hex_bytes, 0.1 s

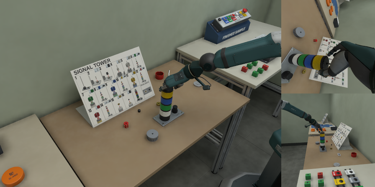R 134 621 855, -16 82 55, -96 0 -28, 40, tips 15 9 124, 15 84 126, 7 44 63. Base. Camera 827, 0 61 80, 100 -1 0

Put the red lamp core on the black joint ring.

8598377997E68007D980A800800800800800800800800800800800800
